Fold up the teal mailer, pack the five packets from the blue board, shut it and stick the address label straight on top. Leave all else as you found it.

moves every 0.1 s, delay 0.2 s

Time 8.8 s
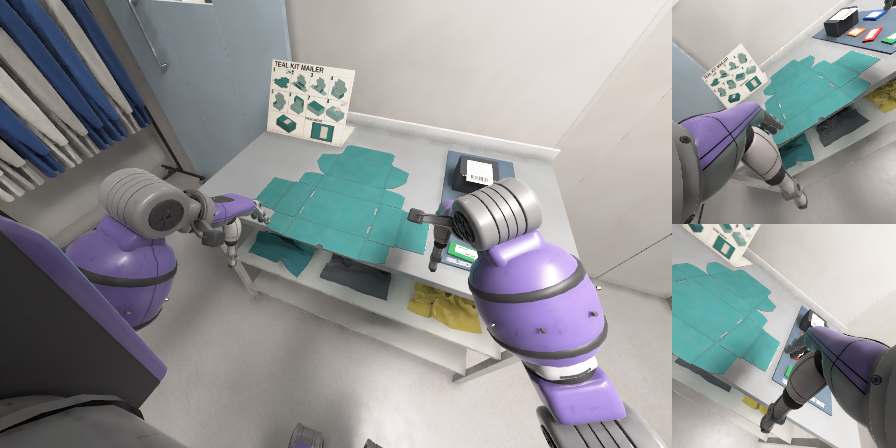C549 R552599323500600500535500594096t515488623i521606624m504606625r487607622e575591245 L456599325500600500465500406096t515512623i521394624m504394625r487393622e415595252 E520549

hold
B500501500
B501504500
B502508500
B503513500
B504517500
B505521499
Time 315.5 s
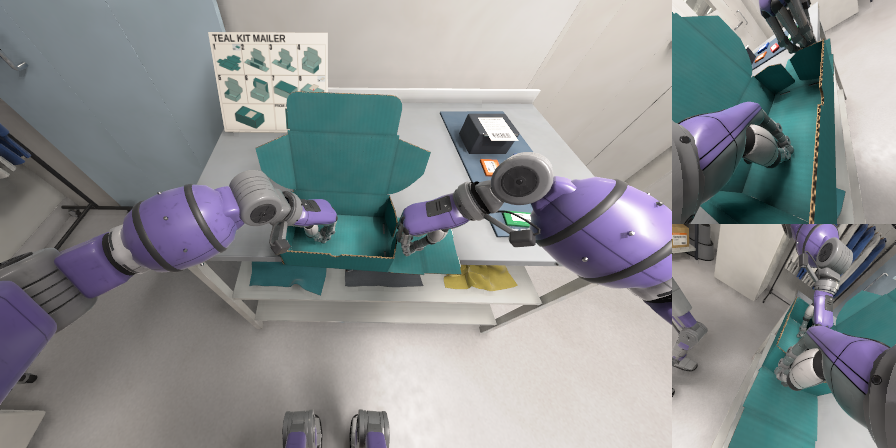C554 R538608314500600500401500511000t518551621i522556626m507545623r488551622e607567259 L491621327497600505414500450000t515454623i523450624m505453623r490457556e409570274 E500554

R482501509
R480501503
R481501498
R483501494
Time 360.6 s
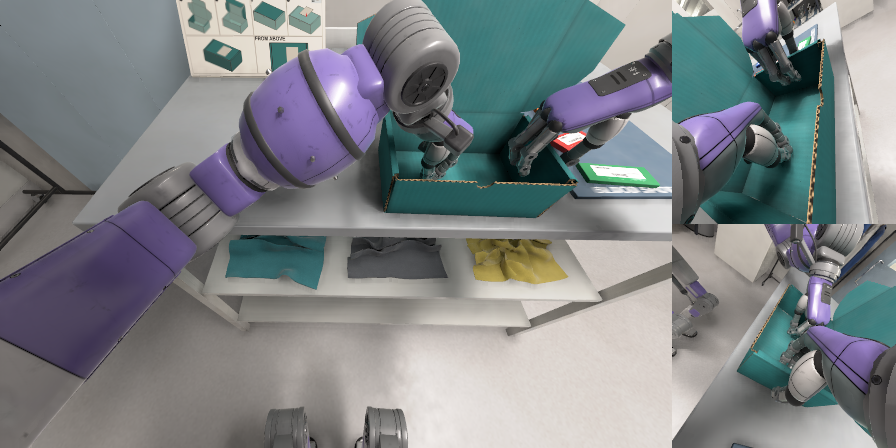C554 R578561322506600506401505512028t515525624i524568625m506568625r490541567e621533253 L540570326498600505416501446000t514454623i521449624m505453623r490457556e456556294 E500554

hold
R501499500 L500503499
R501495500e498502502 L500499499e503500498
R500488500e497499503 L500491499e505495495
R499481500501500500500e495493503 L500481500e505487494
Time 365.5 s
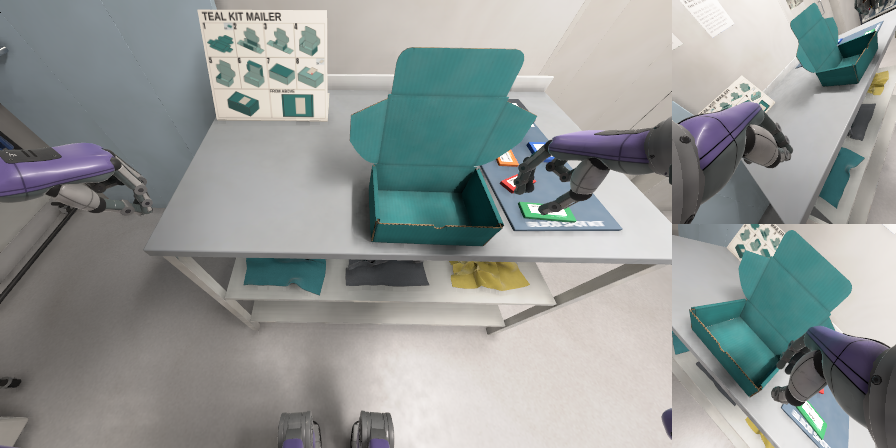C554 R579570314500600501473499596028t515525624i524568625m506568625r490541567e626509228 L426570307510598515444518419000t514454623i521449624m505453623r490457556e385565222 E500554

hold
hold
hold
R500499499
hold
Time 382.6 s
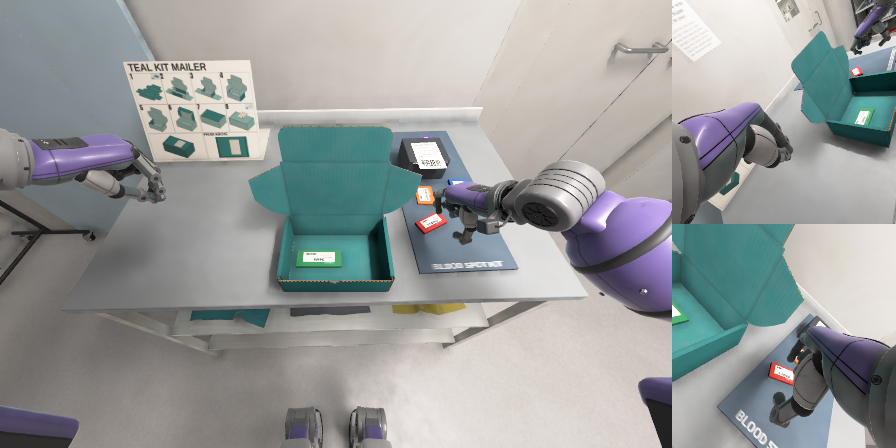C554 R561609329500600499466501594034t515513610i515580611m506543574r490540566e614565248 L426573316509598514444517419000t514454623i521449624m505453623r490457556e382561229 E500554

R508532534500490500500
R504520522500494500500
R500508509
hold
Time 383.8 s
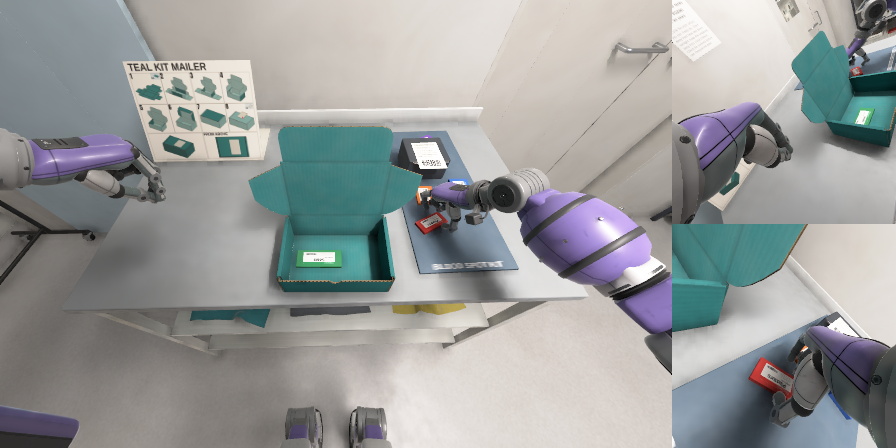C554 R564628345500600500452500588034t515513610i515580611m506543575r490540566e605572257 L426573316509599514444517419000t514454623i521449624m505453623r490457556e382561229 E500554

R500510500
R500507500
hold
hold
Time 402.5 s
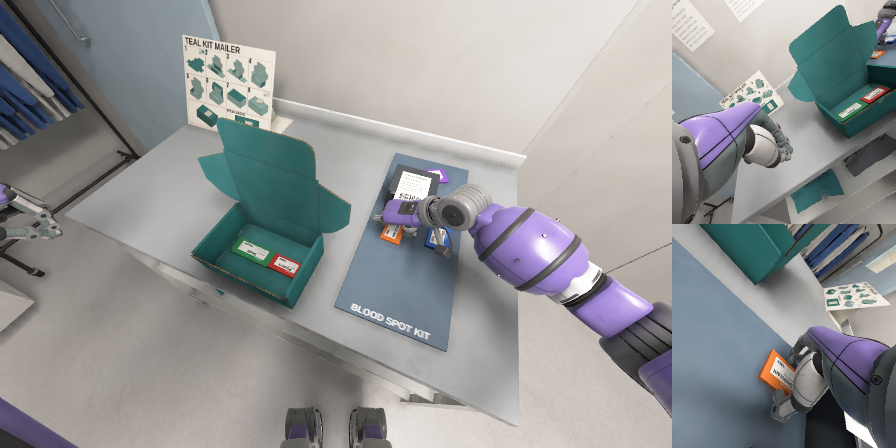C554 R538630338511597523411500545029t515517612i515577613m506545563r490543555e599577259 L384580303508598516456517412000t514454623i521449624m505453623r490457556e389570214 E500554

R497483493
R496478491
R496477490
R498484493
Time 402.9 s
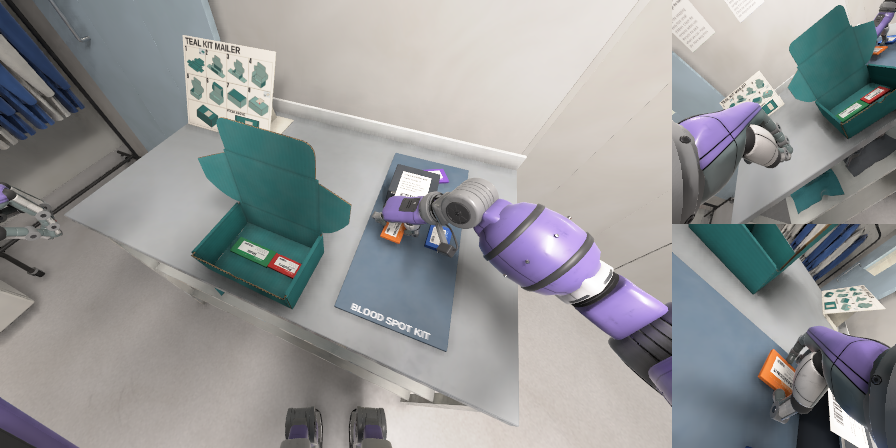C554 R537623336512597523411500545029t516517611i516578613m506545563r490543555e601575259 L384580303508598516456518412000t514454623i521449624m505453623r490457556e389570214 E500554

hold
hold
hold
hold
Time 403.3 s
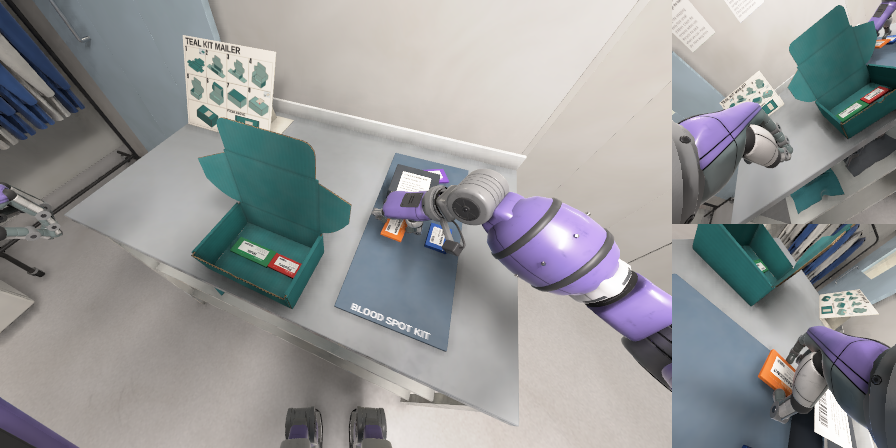C554 R536618333512597523411500545029t516517611i516578613m506545563r490543555e602574258 L384580303508598516456518412000t514454623i521449624m505453623r490457556e389570214 E500554

R496487483496499502500
R493473466492498504500
R492467458490497505500
R490469458489497505500
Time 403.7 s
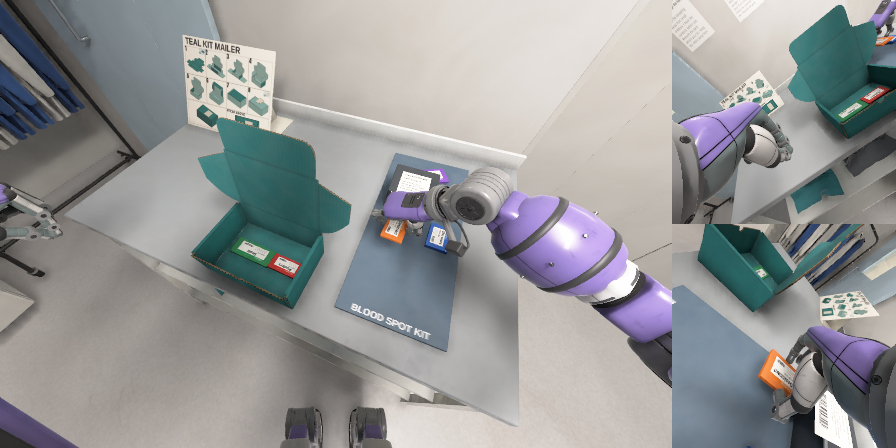C554 R535612326509598518410500544029t516517611i516578613m506545563r490543555e605572257 L384580303508598516456518412000t514454623i521449624m505453623r490457556e389570214 E500554

R482476461492498503500
R473483462495499502500
R465489463497499501500
R460492467
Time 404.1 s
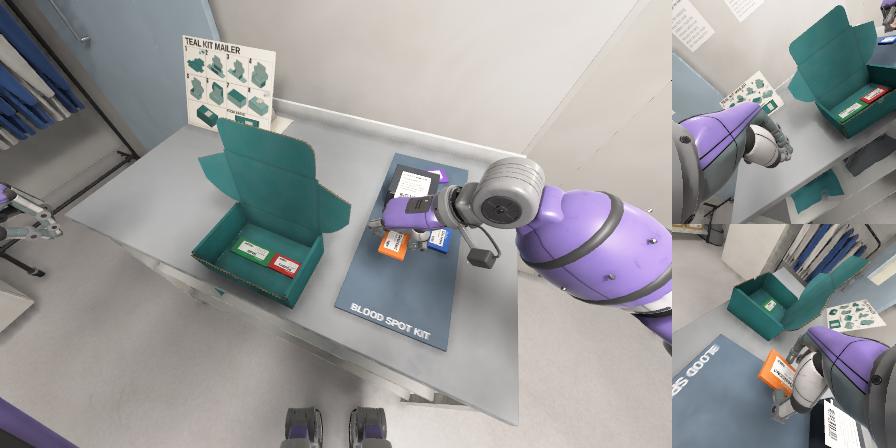C554 R527602309503600508409500541029t516517611i516578613m506545563r490543555e607570256 L384580303508598516456517412000t514454623i521449624m505453623r490457556e389570214 E500554

R455495481503500498500
R449497494507500497500
R446498502509500496500
R446499506509500496500
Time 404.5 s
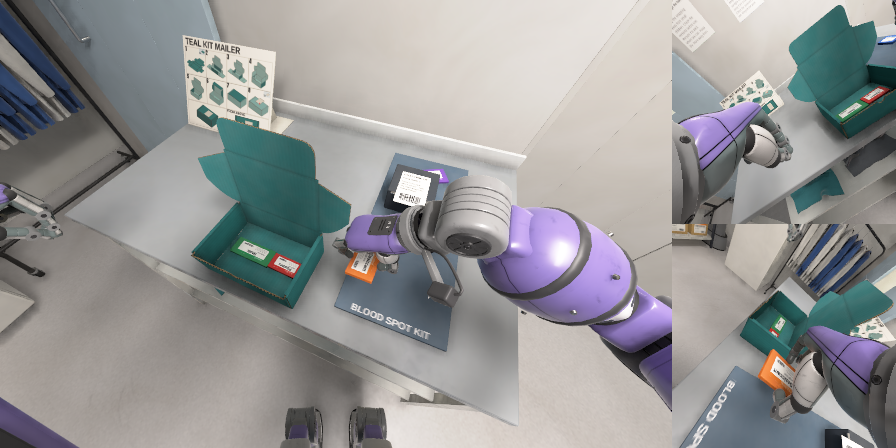C554 R508599300505599512409500541029t516517611i516578613m506545563r490543555e593579264 L384580303508598516456517412000t514454623i521449624m505453623r490457556e389570214 E500554

R447499510508500497500
R448499513506499498500
R450500517503499499500i500494498
R449500521
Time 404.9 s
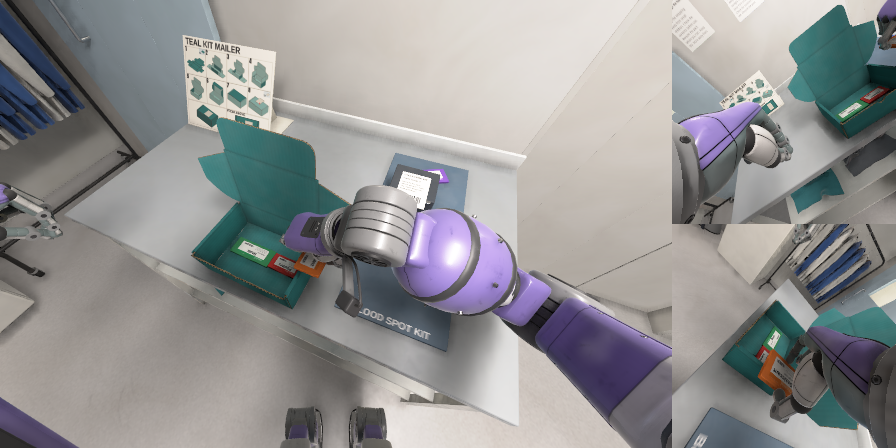C554 R486599304510597522409500541029t516517611i516578613m506545563r490543555e569585275 L384580303508598516456517412000t514454623i521449624m505453623r490457556e389570214 E500554

R451500523
R452501523
R457509522
R462518522t499502499i500498499
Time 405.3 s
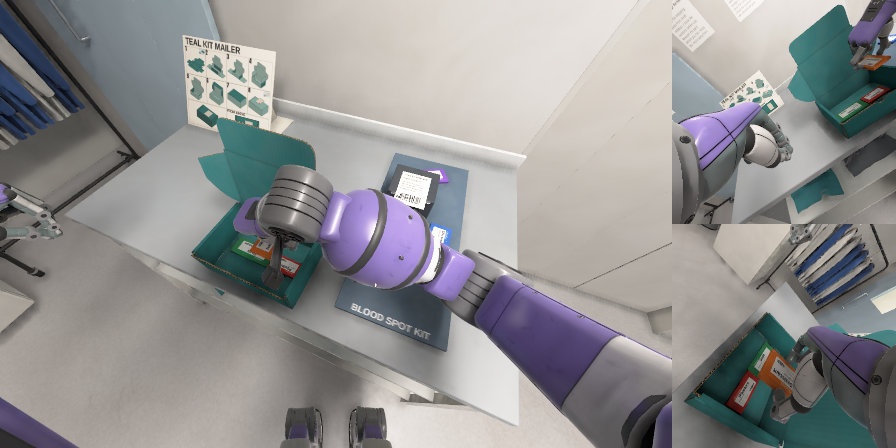C554 R464599314511597523409501540023t516521610i516573611m506545563r490543555e548582282 L384580303508598516456517412000t514454623i521449624m505453623r490457556e389570214 E500554

R474528518t499493498i501493497m500498512r500497511
R487534512501500501500t500495496i502491497e497500500
R497537507e507500501
R502537505t501502498i501494499e508504497
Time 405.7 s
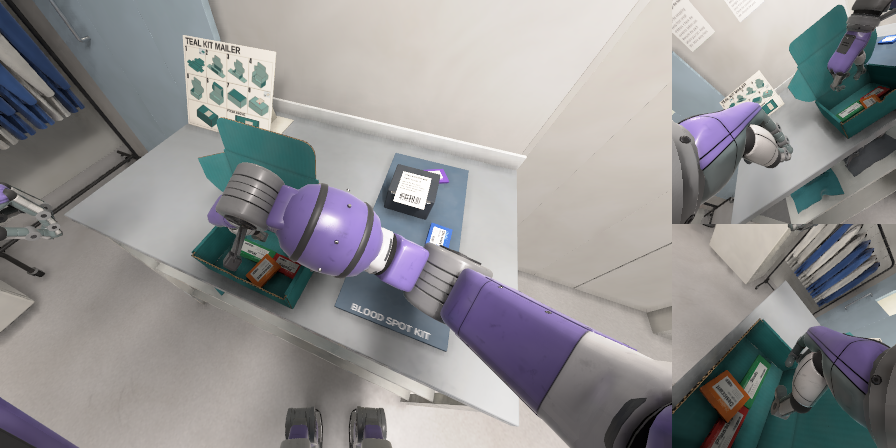C554 R452609321511597523409501540021t516518608i517566608m506543572r490540564e540581283 L384580303508598516456517412000t514454623i521449624m505453623r490457556e389570214 E500554

R503538503t500505500i500495500e506508492
R502535503i500495500
R502527502t500504500i500495500
R501519500t501505500i501495500
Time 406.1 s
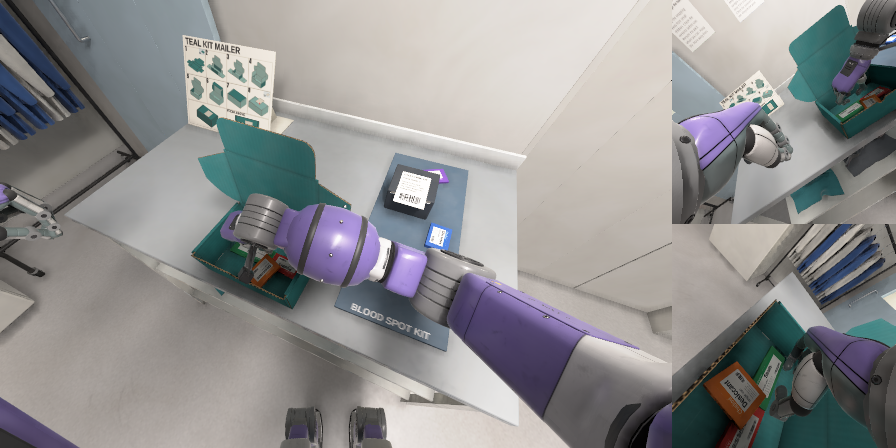C554 R453626323511597524409500541013t516523607i518559608m506543574r490540566e541583281 L384580303508598516456518412000t514454623i521449624m505453623r490457556e389570214 E500554

R501514500t501505500i500495500
R500510500t501505500i501495500
R500507500t501505500
Rt501504501
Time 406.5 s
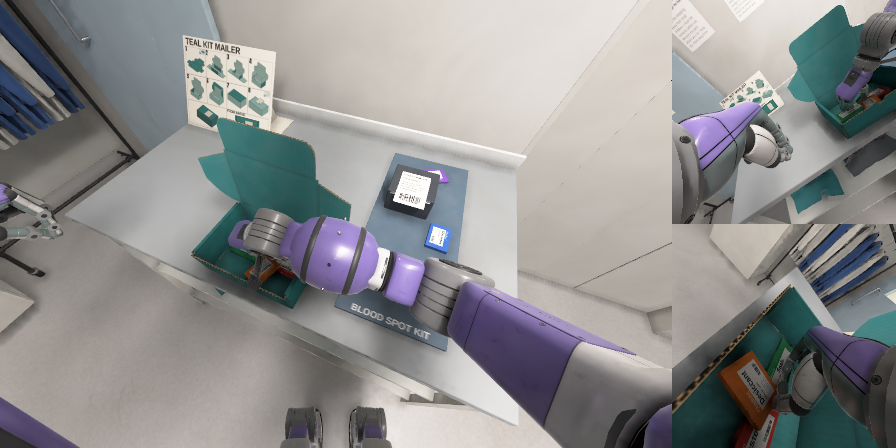C554 R453630323510597524409500540005t516529605i519554608m506543574r490540566e541585279 L384580303508598516456518412000t514454623i521449624m505453623r490457556e389570215 E500554

Rt501504501
Rt502504501
Rt502504501i500499500
Rt502504501
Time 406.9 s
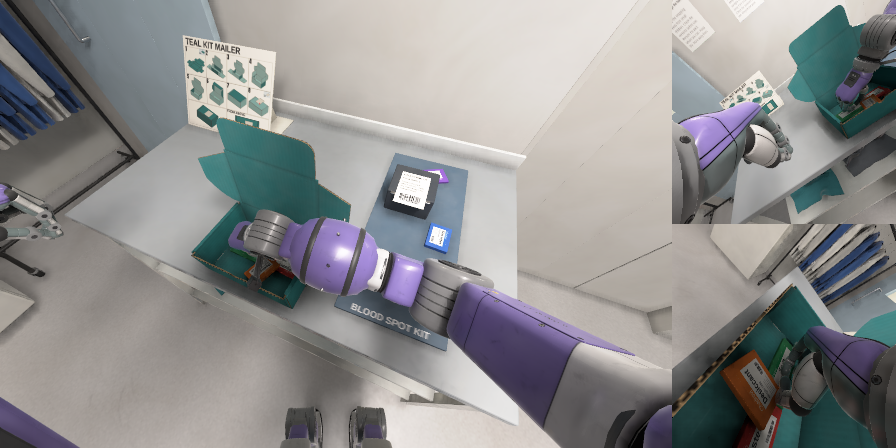C554 R453631323510597524408500540000t516535605i519552608m506543574r490540566e541585279 L384581303508598516456517412000t514454623i521449624m505453623r490457556e389570214 E500554

Rt501501501i499506500
R501500500t501493502i498512500
R501498500t501486502i498516500
R500496499t501478500i498517499
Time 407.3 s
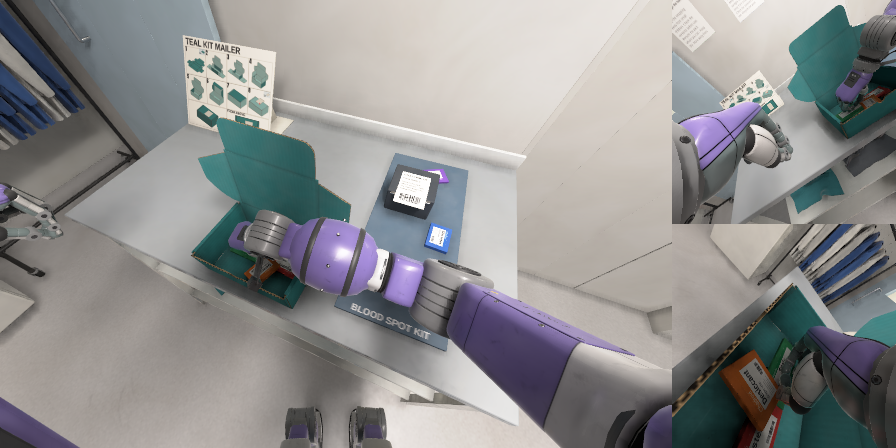C554 R453631322510597524408500540001t517535606i518560608m506543575r490540566e541585279 L384581303508598516456517412000t514454623i521449624m505453623r490457556e389570214 E500554

R500495499t498475500i497517501
R500496500t498478505i497517508
Rt498487507i498511509
Rt499498506
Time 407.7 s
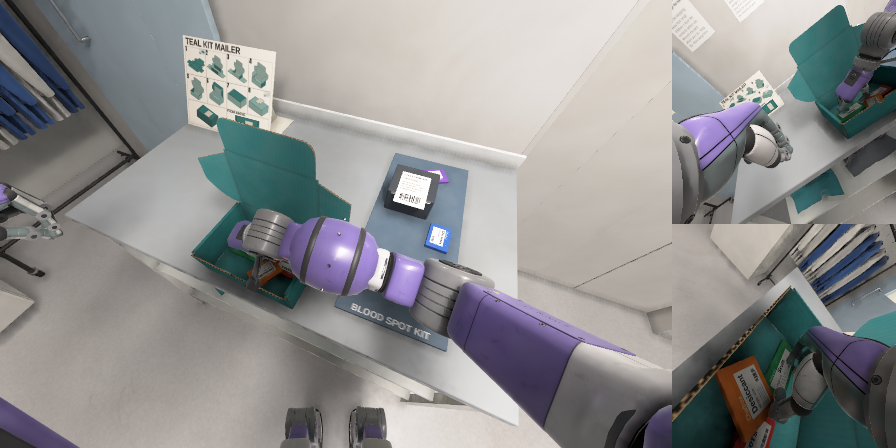C554 R453629322510597524409500540036t516511608i515579611m506543575r490540566e541585279 L384580303508598516456518412000t514454623i521449624m505453623r490457556e389570214 E500554

hold
Rt500504502
hold
R500499500t500500503i501502503
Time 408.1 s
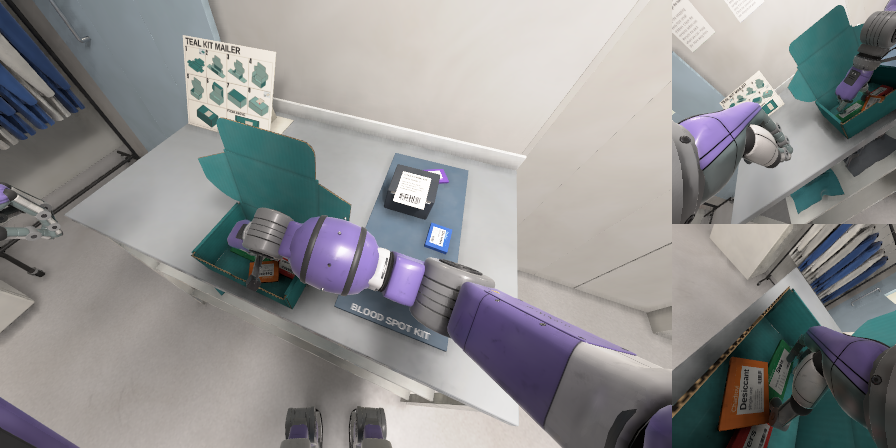C554 R453629322510597524409500540040t515508615i514584617m506543575r490540566e541585279 L384580303508598516456518412000t514454623i521449624m505453623r490457556e389570214 E500554

R500489499t500498505i501504505
R500477499
R500465499
R500457497t500499501
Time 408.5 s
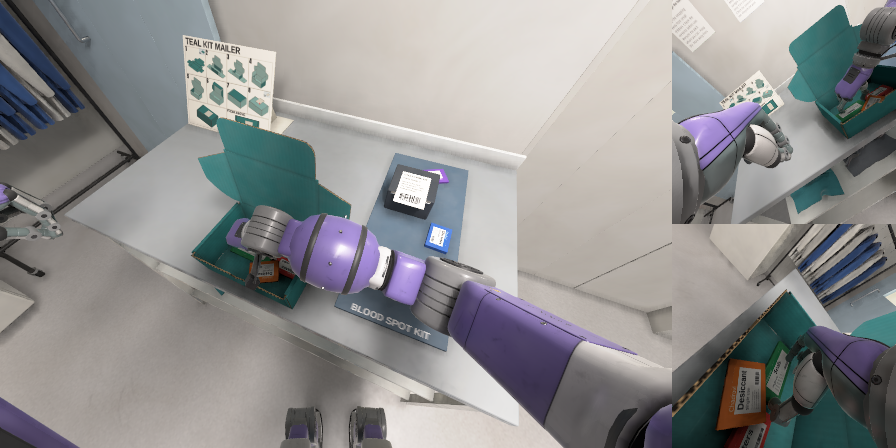C554 R453623322510597524409499540044t515507620i515588622m506543575r490540566e542584280 L384580303508598516456518412000t514454623i521449624m505453623r490457556e389570214 E500554

R504452494
R510455489e506488512
R524464483e518494508
R537478478
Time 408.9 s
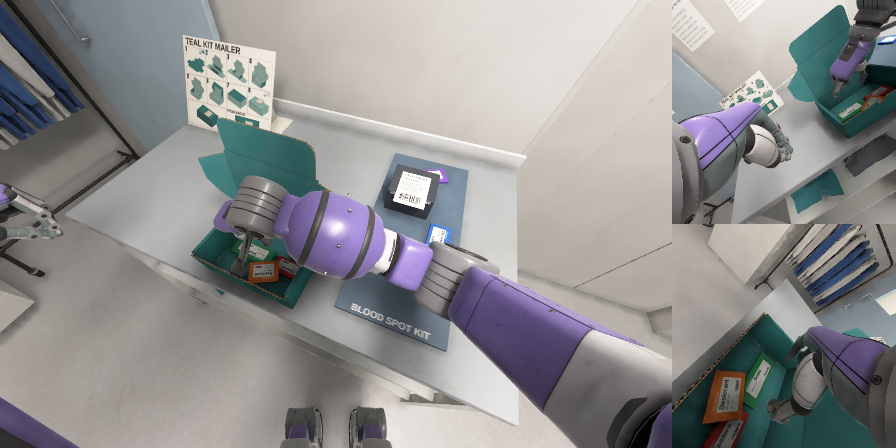C554 R455605319510597524409499540044t515506620i515588622m506543575r490540566e543579285 L384581303508598516456518412000t514454623i521449624m505453623r490457556e389570214 E500554

R546491476
R549497477
R551501477
R551501478
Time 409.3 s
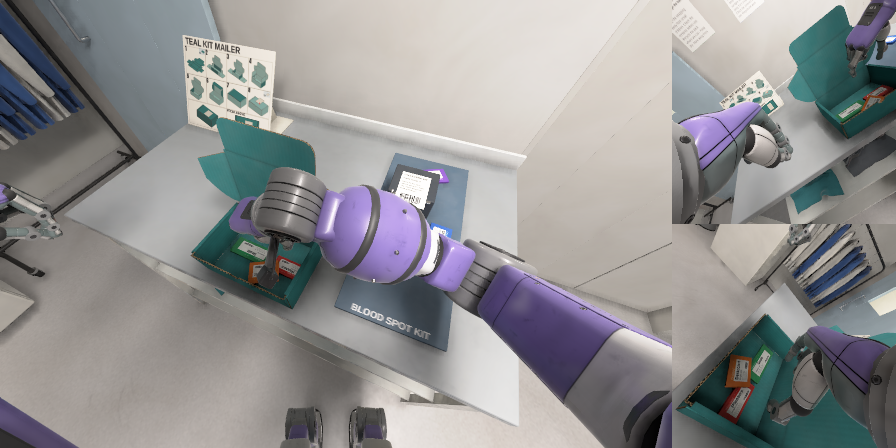C554 R475599309509597524409499540044t515506620i515588622m506543575r490540566e559581282 L384580303508598516456518412000t514454623i521449624m505453623r490457556e389570214 E500554

R553502482496500500500
R554503486493500502500
R555503490491500503500
R556503493490500503500e561476471
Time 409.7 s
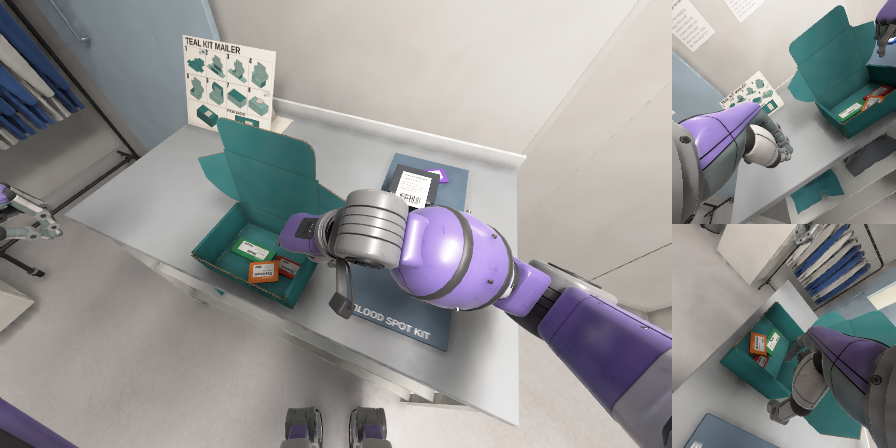C554 R495599302508598520409499540044t515506620i515588622m506543575r490540566e581581273 L384580303508598516456518412000t514454623i521449624m505453623r490457556e389570214 E500554

R555504499491501503500
R553505505494501502500
R551506514498501501500
R549507522502501499500
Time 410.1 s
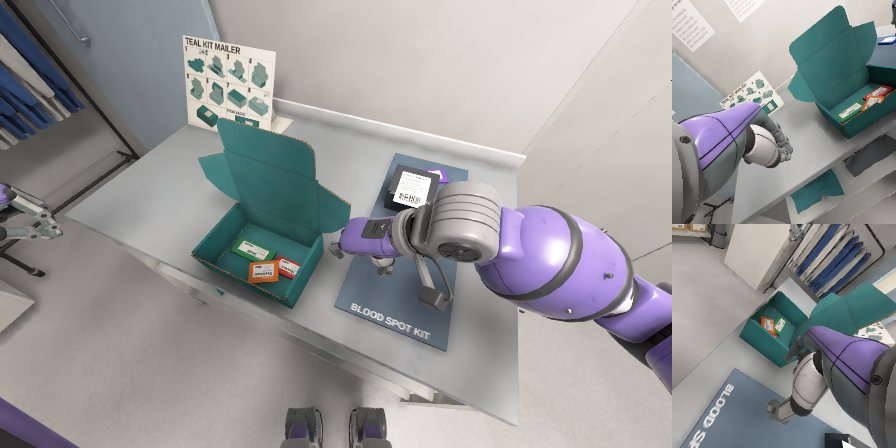C554 R517601301504600509409500541044t515506620i515588622m506543575r490540566e605570260 L384580303508598516456518412000t514454623i521449624m505453623r490457556e389570214 E500554

R548508526503501498500
R547508526504501498500
R547509526504501498500
R546512526504501498500
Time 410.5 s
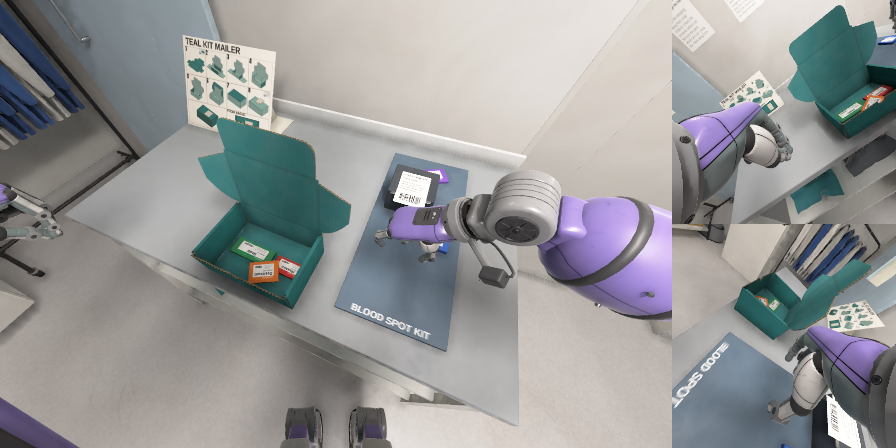C554 R538604311506599513409500542044t515506620i515588622m506543575r490540566e616558251 L384580303508598516456518412000t514454623i521449624m505453623r490457556e389570214 E500554

R541519526503500498500
R536528526502500499500
R534532527502500499500
R533531526502501499500
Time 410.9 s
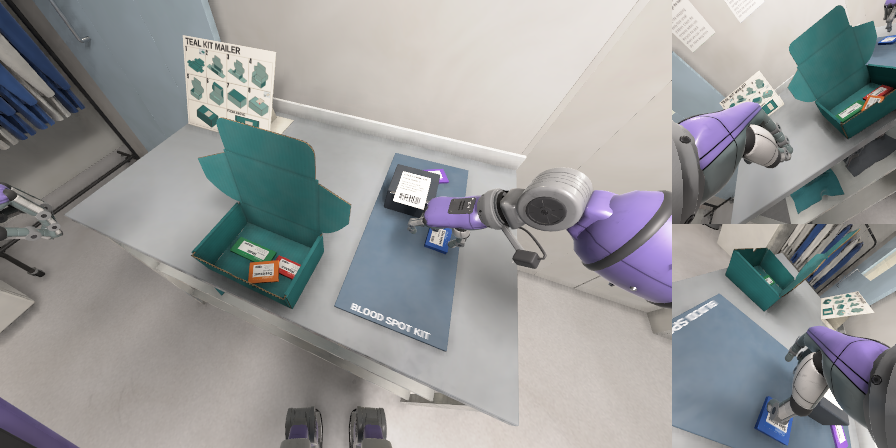C554 R558614324507598517409500542044t515506620i515588622m506543575r490540566e619555248 L384580303508598516456518412000t514454623i521449624m505453623r490457556e389570214 E500554

R521520517502501499500
R508508506
R501501500
hold
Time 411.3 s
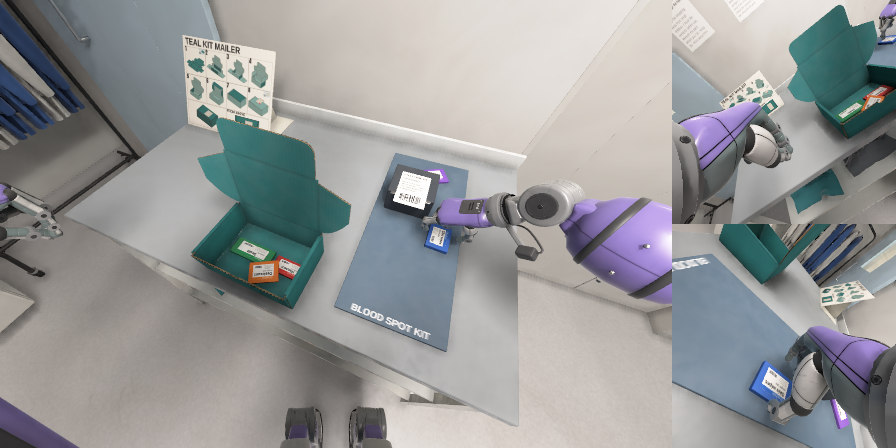C554 R565621330508598519410499543044t515506620i515588622m506543575r490540566e617558249 L384580303508598516456517412000t514454623i521449624m505453623r490457556e389570214 E500554

R500501500
R501508503
R502517505
R501518505
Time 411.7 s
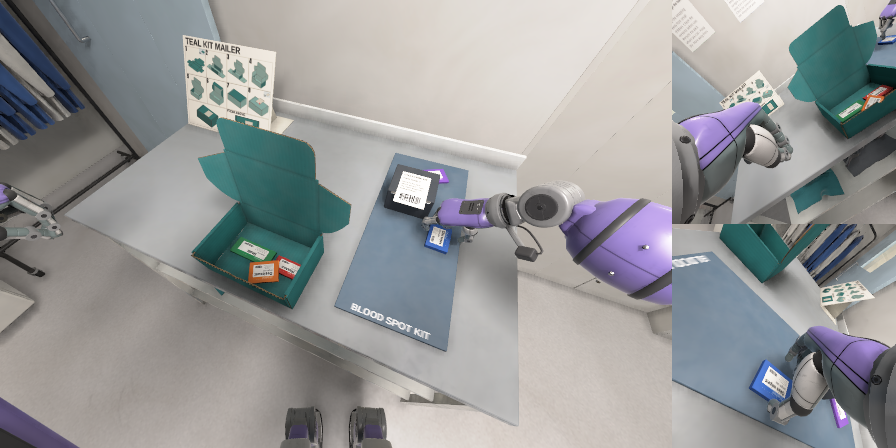C554 R565622331509598519410500543044t515506620i515588622m506543575r490540566e617559250 L384580303508598516456518412000t514454623i521449624m505453623r490457556e389570214 E500554

R501513504
R501509503
R501508503
R501505502
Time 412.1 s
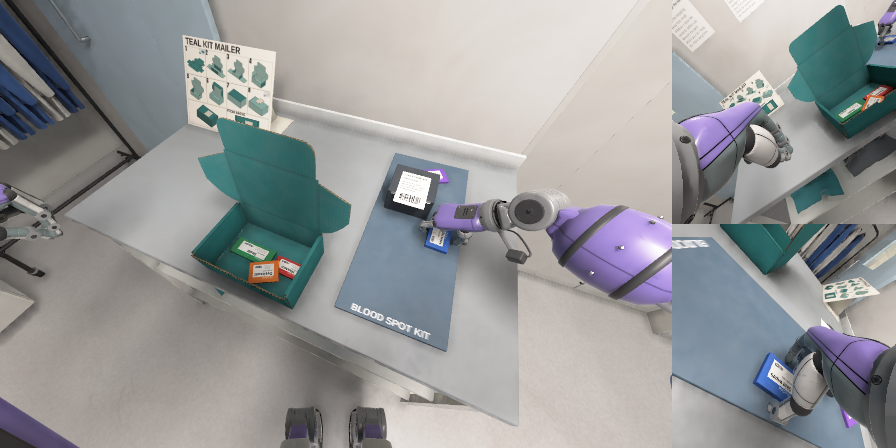C554 R566628332509598519410500543044t515506620i515588622m506543575r490540566e615562251 L384580303508598516456517412000t514454623i521449624m505453623r490457556e389570214 E500554

Rt499500500
Ri499500500
Rt498500501
R501503500t499501499i499498497
R501504501t500505493i500495493
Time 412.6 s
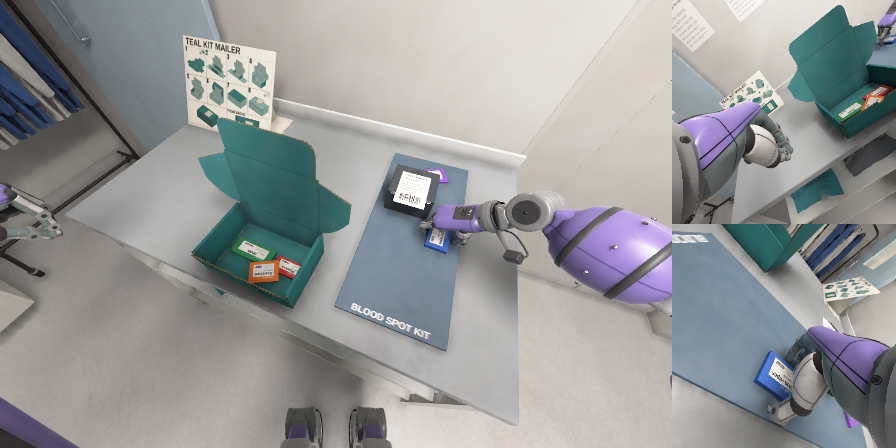C554 R566629333509598519410500543045t515506621i515588622m506543575r490540566e614563251 L384580303508598516456518412000t514454623i521449624m505453623r490457556e389570214 E500554

R501505501t500512499i501489500m500500499r500500499
R500505501t501523495i502480497m500500497r500500497
R501505501t502524494i503478495
R501508501t501521493m500500497r500500497
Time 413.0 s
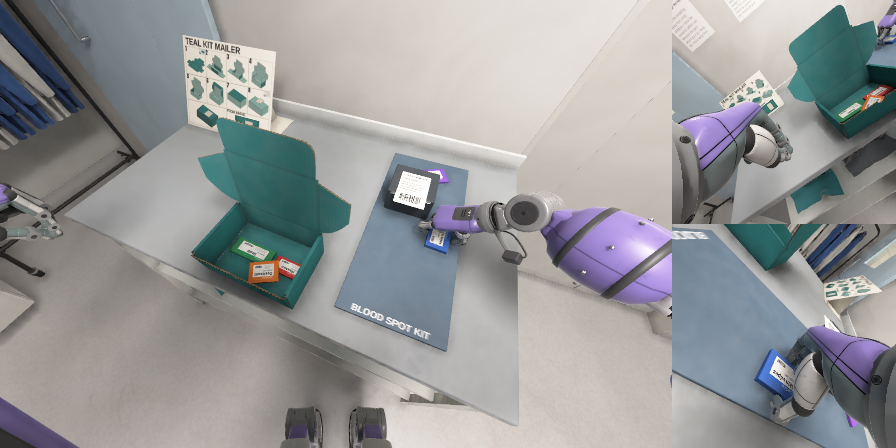C554 R566630333509598519410500543033t515513618i515579619m506543573r490540565e614563251 L384580303508598516456518412000t514454623i521449624m505453623r490457556e389570215 E500554

R501508500t502517495i502483495m500500497r500500497
Rt501514497i501485497m500500497
Rt501512498i501487498m500500497r500500497
R501507500t501510499i501489499m500500497r500501497
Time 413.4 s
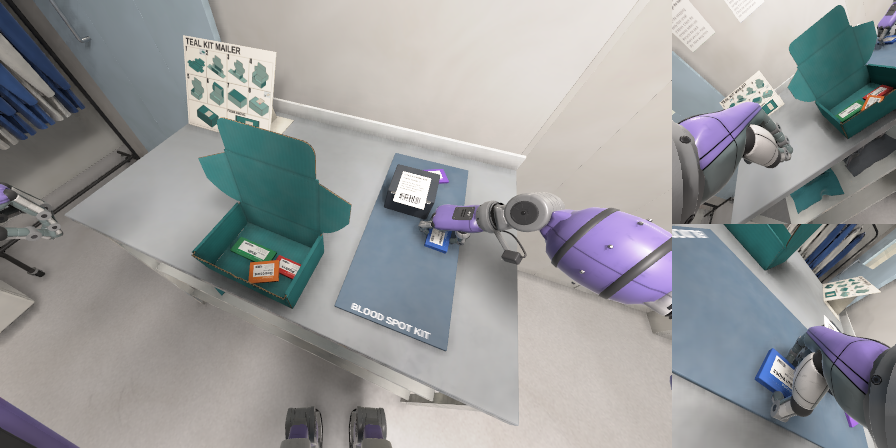C554 R566630334508598519410499543031t515515615i515579617m506543569r490540561e614563252 L384581303508598516456518412000t514454623i521449624m505453623r490457556e389570215 E500554

Rt502509499i501491499m500500497
Rt502508500i501494500m500500497r500501497
Rm500500497
R502507499499500499500t502507500m500501498r500501498
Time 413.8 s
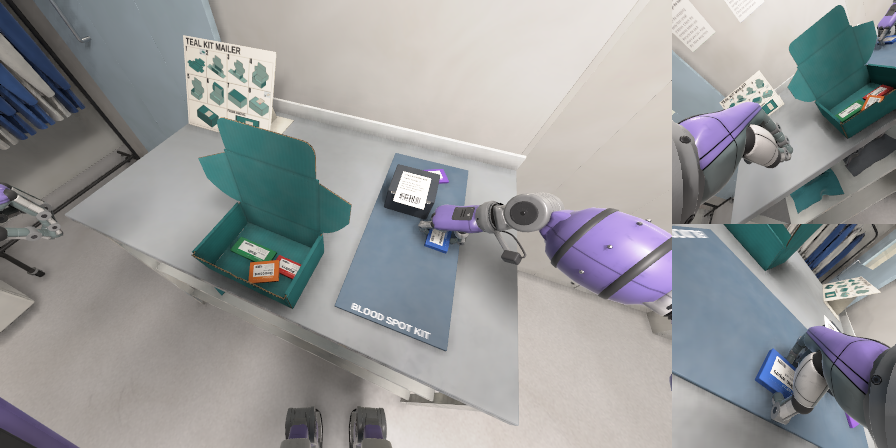C554 R566630334508598520410499543032t515514615i515578616m506543566r490541558e614564252 L384581303508598516456518412000t514454623i521449624m505453623r490457556e389570215 E500554

Rt501507500m500501498
Ri500494500m500501499r500502499
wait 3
R501504499
R501501498
R500498497
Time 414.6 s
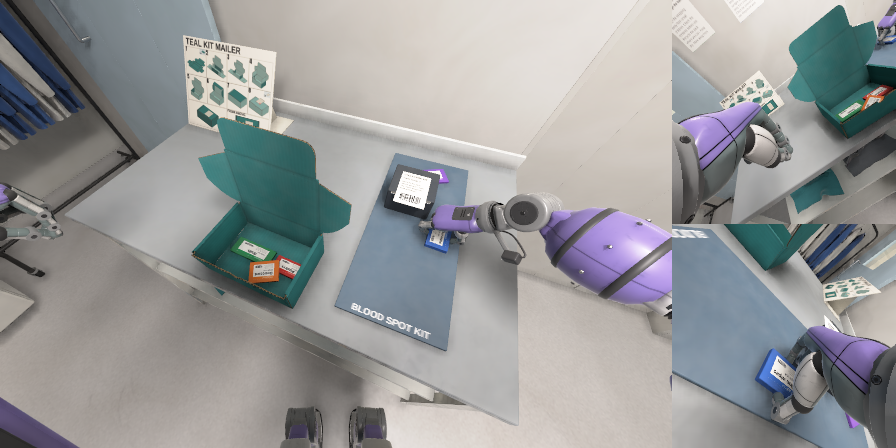C554 R566630334508598519410499543032t515514615i515579616m506545563r490543556e614564252 L384580303508598516456518412000t514454623i521449624m505453623r490457556e389570215 E500554

R500495496t501508498i501493498
R499492497t501507498
R499489497
R498486496
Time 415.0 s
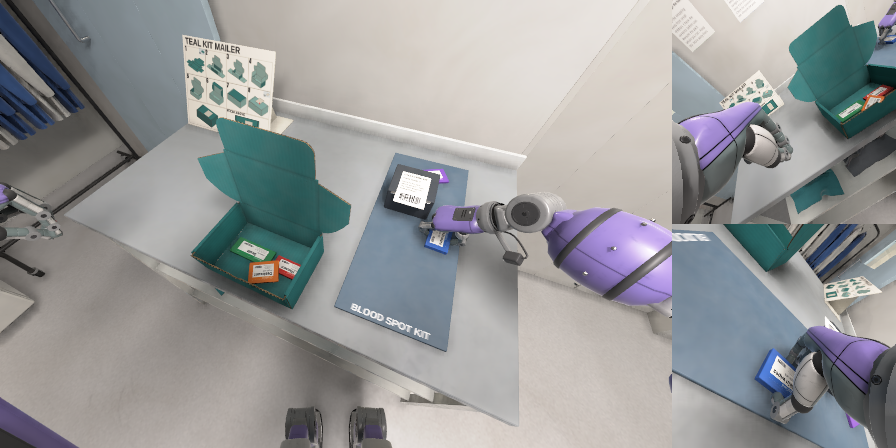C554 R566629332509598519410500543033t516515615i515579617m506545563r490543556e615562250 L384580303508598516456518412000t514454623i521449624m505453623r490457556e389570214 E500554

R498483494
R497478493
R496476492
R498484495
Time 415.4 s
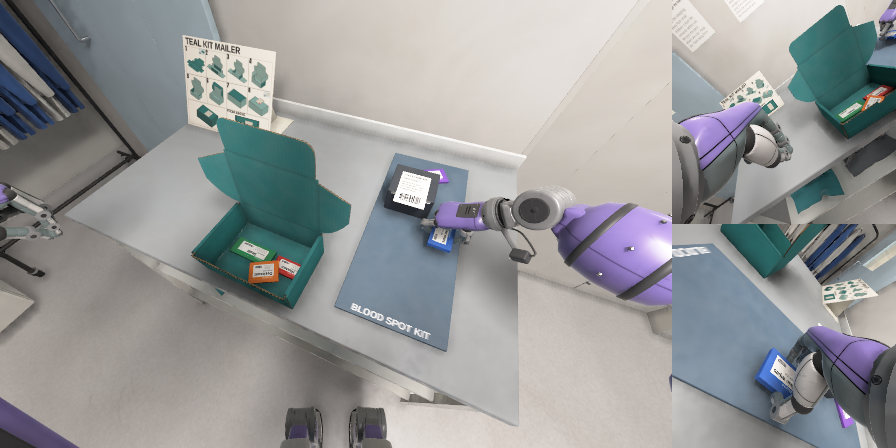C554 R565623330509598519410500543033t516514614i515579616m506545563r490543556e617558249 L384580303508598516456518412000t514454623i521449624m505453623r490457556e389570214 E500554

hold
R500500500
hold
R499500499
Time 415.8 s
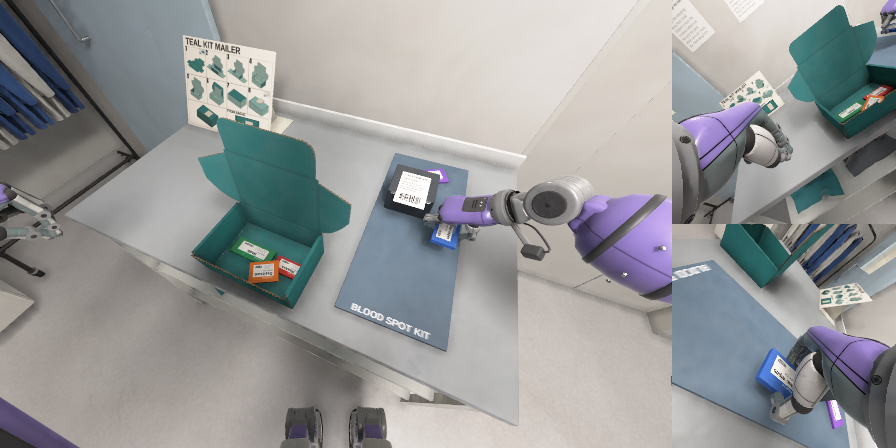C554 R564617328509598519410500543033t516514614i515579616m506545563r490543556e618556248 L384580303508598516456518412000t514454623i521449624m505453623r490457556e389570214 E500554

R495498495
R490496491
R485493489
R481491487499499500500
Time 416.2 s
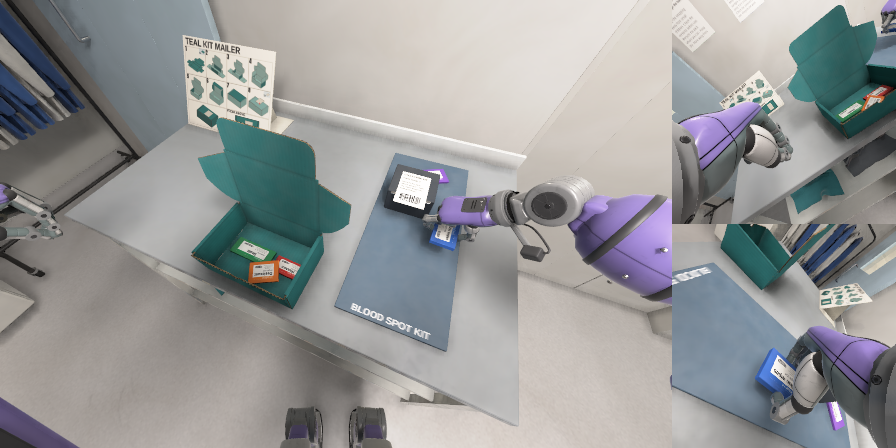C554 R562616327509598519410500543033t516514614i515579616m506545563r490543556e619555248 L384580303508598516456518412000t514454623i521449624m505453623r490457556e389570214 E500554

R475488485498499501500
R469486484498499501500
R466485484498499501500e496504508
R466486484497499501500
